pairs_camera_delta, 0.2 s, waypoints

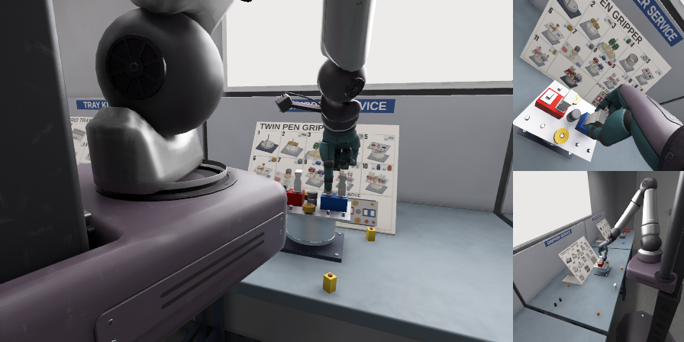R 161 24 594, 1 97 24, 33 -23 92, 15, tips 16 25 124, 16 65 125, 7 45 62, -10 43 56, -22 42 51. Base. Camera 311, 1 -97 -23

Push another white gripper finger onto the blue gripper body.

position x=-4 y=-32 z=-12 grip=-4 thumb thumb_x=-1 thumb_y=+5 thumb_z=+0 index index_x=-1 index_y=-2 index_z=+0 middle middle_x=+0 middle_y=-2 middle_z=+12 ring ring_x=+0 ring_y=-3 ring_z=+10 little little_x=+1 little_y=-3 little_z=+9 | base forward=+0 left=+0 turn_left=+0.0
